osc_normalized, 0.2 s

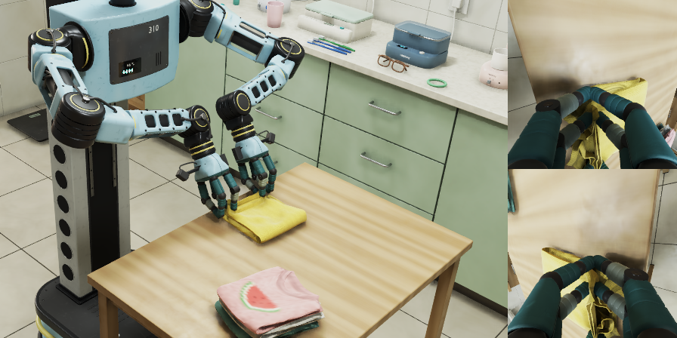R 486 -61 832, 57 -3 -82, -82 7 -57, 0, tips 18 -3 131, 19 6 132, -19 7 129, -19 -8 130. L 489 78 831, 57 -4 -82, 82 -7 57, 0, tips 19 2 130, 19 -6 132, -19 -5 132, -19 9 133. Base. Camera 1451 -1158 1766, -55 68 -49, 75 66 7

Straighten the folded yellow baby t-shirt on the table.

[-0.016, 0.003, -0.002, -0.007, 0.012, -0.014, 1.00, 0.000, 0.000, 0.000, 0.000, 0.000, 0.000, 0.000, 0.000, 0.000, 0.000, 0.000, 0.000, -0.008, 0.000, 0.000, 0.000, 0.000, 0.000, 1.00, 0.000, 0.002, 0.007, 0.000, 0.000, 0.000, 0.000, 0.000, 0.000, 0.000, 0.000, 0.000, 0.000, 0.000, 0.000]
